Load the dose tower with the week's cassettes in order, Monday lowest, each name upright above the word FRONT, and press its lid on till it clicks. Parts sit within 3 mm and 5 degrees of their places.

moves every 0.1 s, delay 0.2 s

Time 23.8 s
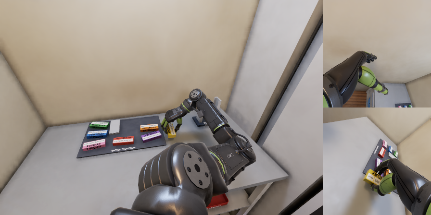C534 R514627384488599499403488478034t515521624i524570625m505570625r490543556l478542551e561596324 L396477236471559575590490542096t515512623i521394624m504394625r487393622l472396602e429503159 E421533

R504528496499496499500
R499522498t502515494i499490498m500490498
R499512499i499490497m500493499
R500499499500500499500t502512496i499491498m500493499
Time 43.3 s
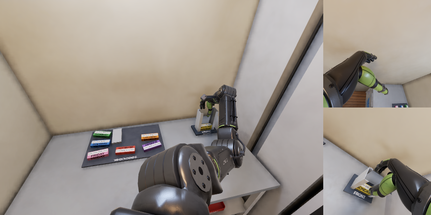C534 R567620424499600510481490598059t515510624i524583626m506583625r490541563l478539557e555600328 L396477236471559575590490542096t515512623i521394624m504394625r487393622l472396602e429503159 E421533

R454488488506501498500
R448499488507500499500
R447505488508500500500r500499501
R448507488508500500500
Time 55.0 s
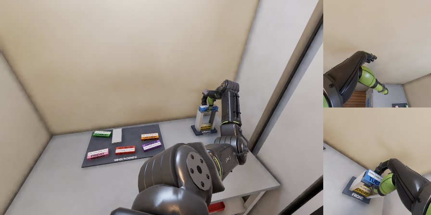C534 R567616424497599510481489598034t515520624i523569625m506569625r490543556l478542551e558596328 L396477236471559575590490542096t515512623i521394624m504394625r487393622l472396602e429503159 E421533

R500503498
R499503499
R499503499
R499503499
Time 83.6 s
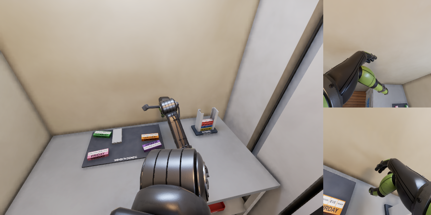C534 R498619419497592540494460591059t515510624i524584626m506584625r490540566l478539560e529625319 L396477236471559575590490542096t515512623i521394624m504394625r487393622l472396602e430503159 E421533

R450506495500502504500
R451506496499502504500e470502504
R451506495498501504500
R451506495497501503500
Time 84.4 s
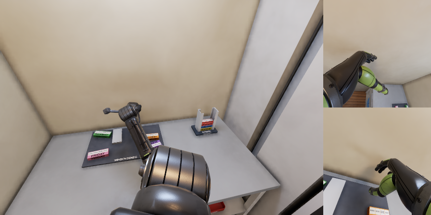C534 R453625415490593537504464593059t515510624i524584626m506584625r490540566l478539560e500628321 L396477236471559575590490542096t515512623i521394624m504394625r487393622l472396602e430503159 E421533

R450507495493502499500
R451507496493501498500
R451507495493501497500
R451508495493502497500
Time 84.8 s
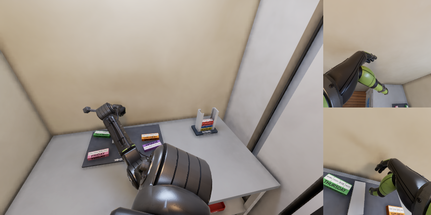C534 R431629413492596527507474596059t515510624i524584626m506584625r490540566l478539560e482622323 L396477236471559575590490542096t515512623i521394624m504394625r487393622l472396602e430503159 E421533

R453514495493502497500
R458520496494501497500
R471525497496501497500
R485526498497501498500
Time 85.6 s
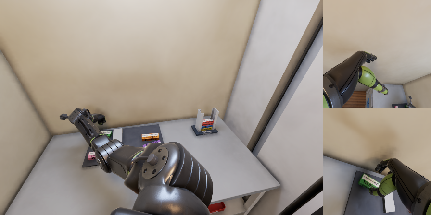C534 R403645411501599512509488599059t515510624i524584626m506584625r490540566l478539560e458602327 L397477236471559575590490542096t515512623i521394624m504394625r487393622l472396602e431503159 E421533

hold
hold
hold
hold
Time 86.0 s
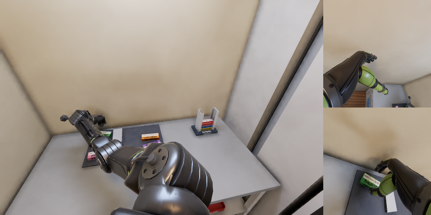C534 R403647410501599512509488599059t515510624i524584626m506584625r490540566l478539560e458602327 L397477236471559575590490542096t515512623i521394624m504394625r487393622l472396602e431503159 E421533

R502497499
R503497499
hold
hold
hold
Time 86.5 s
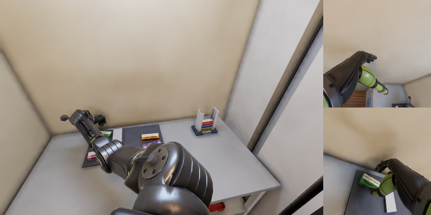C534 R404646411501599512509488599059t515510624i524584626m506584625r490540566l478539560e458603327 L397477236471559575590490542096t515512623i521394624m504394625r487393622l472396602e431503159 E421533

R501505500
R501513501
R501516501
R501515500
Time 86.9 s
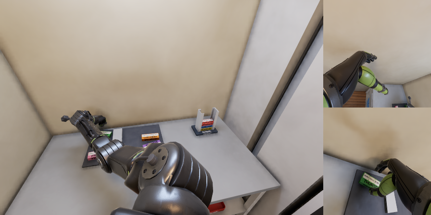C534 R404650411501599512509488599059t515510624i524584626m506584625r490540566l478539560e458602328 L397477236471559575590490542096t515512623i521394624m504394625r487393622l472396602e431503159 E421533

R501513499
R501510498
R501504498
hold
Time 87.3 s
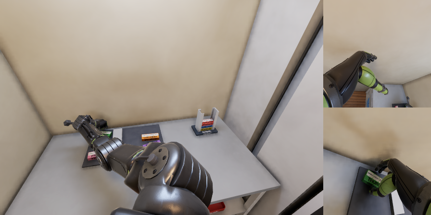C534 R404656411501599512509488599059t515510624i524584626m506584625r490540566l478539560e458601328 L397477236471559575590490542096t515512623i521394624m504394625r487393622l472396602e431503159 E421533

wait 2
Rt500505500i500495500m500495500
hold
Rt500505500i500495500m500495500
Rt500504500i500495500m500495500
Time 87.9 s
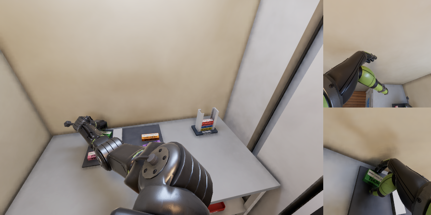C534 R404657411501599512509488599054t515512624i524581626m506581625r490540566l478539560e457601328 L397477236471559575590490542096t515512623i521394624m504394625r487393622l472396602e431503159 E421533

Rt500504500i500495500m500495500
Rt500504500i500495500m500495500
Rt500504500i500494500m500495500
Rt500504500i500494500m500495500
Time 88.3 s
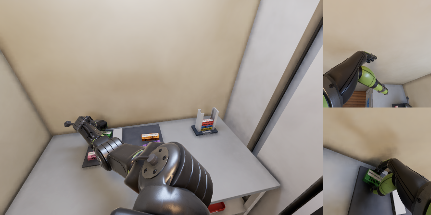C534 R404657411501599512509488599044t515516624i524575626m506576625r490540566l478539560e457601328 L397477236471559575590490542096t515512623i521394624m504394625r487393622l472396602e431503159 E421533

Rt500499500i500497500m500495500
Rt500507499i500496499m500497499
Rt502523494i499490497m500491496r500500497l501501498
Rt503537488i498484495m499486494l501500497
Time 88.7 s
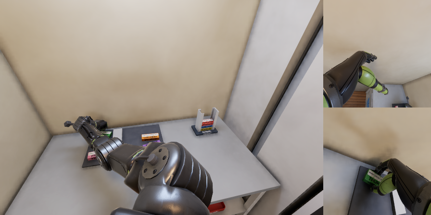C534 R404657411501599512509488599038t515518625i524571626m506571626r490540566l478539560e458601328 L397477236471559575590490542096t515512623i521394624m504394625r487393622l472396602e431503159 E421533

R501493499t504539486i498482494m499484493r500500497l501500497
R501482499i497480494m499482493r500500497l501500497
R503470499501500501500r500500497
R507461498502499501500r500500497l500500498
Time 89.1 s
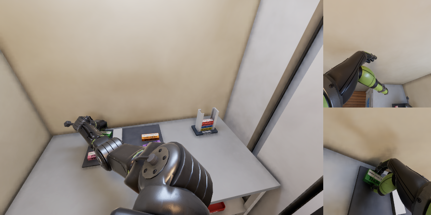C534 R404656411501599512509488599034t515521624i524570625m506570625r490540563l479539557e458601328 L397477236471559575590490542096t515512623i521394624m504394625r487393622l472396602e431503159 E421533

R517460499503499502500r500500497l500500498
R530463500505499503500
R542469501507498504500r500501498l500501498
R549477501507498504500e541530498
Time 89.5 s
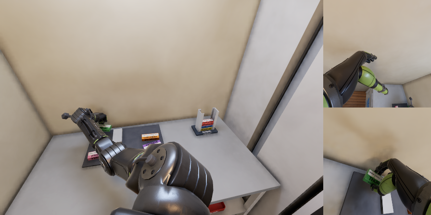C534 R407641412499599515509485599034t515521624i523570625m506570625r490540559l479539554e461607326 L397477236471559575590490542096t515512623i521394624m504394625r487393622l472396602e431503159 E421533

R553484502507498503500e543526498
R553487503508498502500r500501499l500501499e543523496
R553489503508498502500
R553489502508498501500
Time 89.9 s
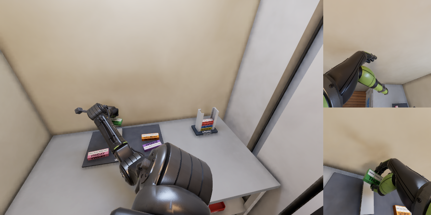C534 R430630413492596527507474596034t515521624i523570625m506570625r490541558l479540552e483622324 L397477236471559575590490542096t515512623i521394624m504394625r487393622l472396602e430503159 E421533

R553488502507498500500r499501499l500501499
R552488502506498499500
R551488503505498498500
R550489503505498497500
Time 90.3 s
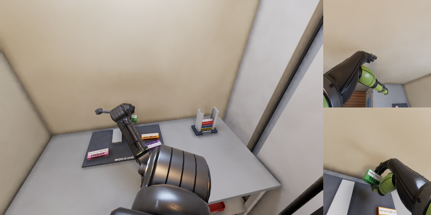C534 R450626414490593536504464593034t515521624i523570625m506570625r490542557l478541551e496627322 L396477236471559575590490542096t515512623i521394624m504394625r487393622l472396602e430503159 E421533

R551489503504498496500e540499497
R552488503502498496500
R553487503501498496500
R552488503500498496500
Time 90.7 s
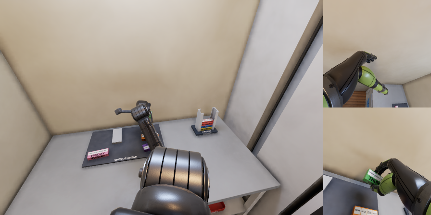C534 R475621417493590543498457590034t515521624i523570625m506570625r490542556l478542551e517628320 L396477236471559575590490542096t515512623i521394624m504394625r487393622l472396602e430503159 E421533

R552488503499498495500
R552489504498498495500
R552489504497498496500e532485502
R551488504496498496500
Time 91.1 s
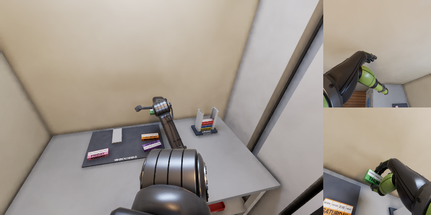C534 R495617418497591542493458590034t515521624i523570625m506570625r490542556l478542551e528625319 L396477236471559575590490542096t515512623i521394624m504394625r487393622l472396602e430503159 E421533

R551488504495498496500
R551488504494498497500
R550488504493498498500
R550488504493498499500
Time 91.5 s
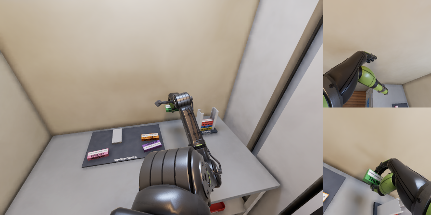C534 R518612420501593537488464592034t515521624i523570625m506570625r490542556l478542551e541618321 L396477236471559575590490542096t515512623i521394624m504394625r487393622l472396602e430503159 E421533

R551489503492498500500
R551489504492498500500
R551491504493498500500t503538486i499480494r500501500
R550496504493499501500
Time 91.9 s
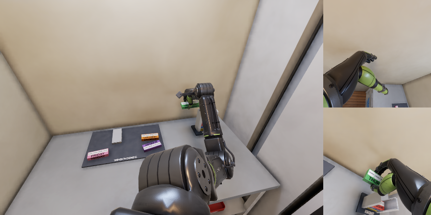C534 R541608422501597525484475595034t515521624i523570625m506570625r490542556l478542551e550609324 L396477236471559575590490542096t515512623i521394624m504394625r487393622l472396602e430503159 E421533

R543506503494499501500
R532516502496499501500
R519519502497500500500
R507516501499500500500
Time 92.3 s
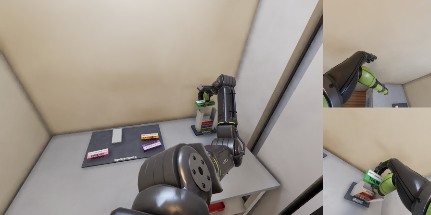C534 R562608423498599515481485597034t514521624i524569625m506570625r490543556l478542551e556598329 L396477236471559575590490542096t515512623i521394624m504394625r487393622l472396602e429503159 E421533

R501510499
hold
hold
hold
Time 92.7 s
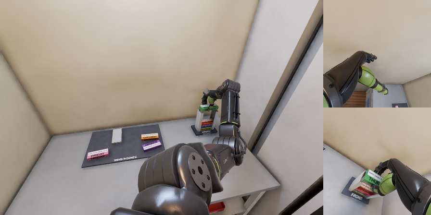C534 R568615424497599512481487597034t514521624i524569625m506570625r490543556l478542551e556598328 L396477236471559575590490542096t515512623i521394624m504394625r487393622l472396602e429503159 E421533

hold
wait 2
R497499499
hold
hold
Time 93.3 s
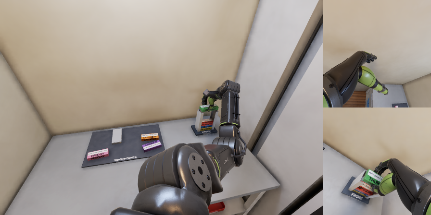C534 R567615424497599512481487597034t514521624i524569625m506570625r490543556l478542551e556598328 L396477236471559575590490542096t515512623i521394624m504394625r487393622l472396602e429503159 E421533

hold
Rt505538486
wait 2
R499499500498500500500
R499500501496501500500
R500501500497502500500
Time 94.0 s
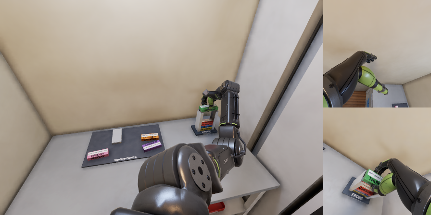C534 R567616424497599512481488597034t514521624i524569625m506570625r490543556l478542551e556599328 L396477236471559575590490542096t515512623i521394624m504394625r487393622l472396602e429503159 E421533

R500502499
R499503499
R499503499500500500500
R499503499
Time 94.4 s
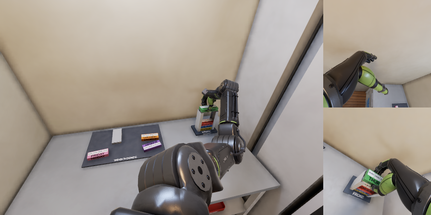C534 R567617424497600508483491598034t514521624i524569625m506570625r490543556l478542551e556597329 L396477236471559575590490542096t515512623i521394624m504394625r487393622l472396602e429503159 E421533

R499503499
R499503499
R499503499
R499503499
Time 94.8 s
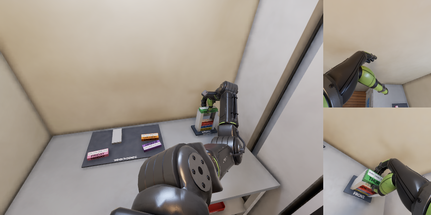C534 R567619424497600508483491598034t514521624i524569625m506570625r490543556l478542551e555598329 L396477236471559575590490542096t515512623i521394624m504394625r487393622l472396602e429503159 E421533

hold
hold
R499498499t506538486i497480494
hold
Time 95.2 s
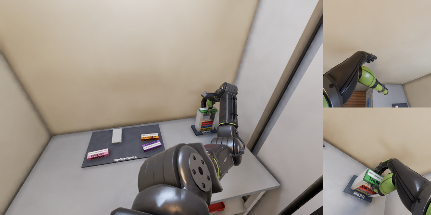C534 R567620424497600508483491598034t514521624i524569625m506570625r490543556l478542551e555599329 L396477236471559575590490542096t515512623i521394624m504394625r487393622l472396602e429503159 E421533

R499501499
R499507499
R499513499
R499517499
R499520499
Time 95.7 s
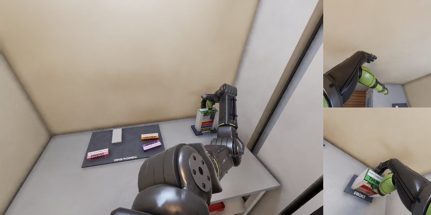C534 R567623424497600508483491598034t515521624i524570625m506570625r490543556l478542551e555599329 L396477236471559575590490542096t515512623i521394624m504394625r487393622l472396602e429503159 E421533

R499523499
R499522499
R499519499
R499514499
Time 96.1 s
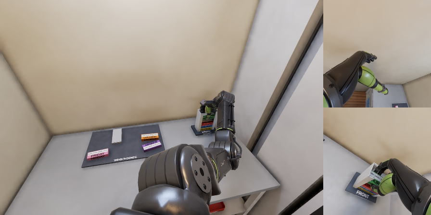C534 R567633424497600508483491598034t515521624i524570625m506570625r490543556l478542551e553602327 L396477236471559575590490542096t515512623i521394624m504394625r487393622l472396602e429503159 E421533

R499510499
R499506499
hold
hold
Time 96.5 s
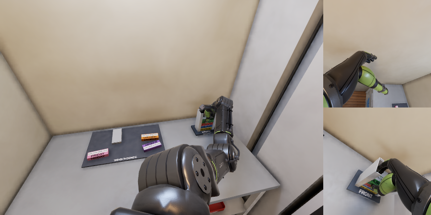C534 R567639424497600508483491598034t515521624i524570625m506570625r490543556l478542551e552605327 L396477236471559575590490542096t515512623i521394624m504394625r487393622l472396602e429503159 E421533

hold
R499499499t504529492i498484496m500487496
R499498499t501510498i499495499m500495499
Rt500499500i500501500m500501500
R499496499t500497500i500503500m500503500
R499488499t500496500i500505500m500505500
R499478499t501488500i500513500m500514500r500499502l501498502
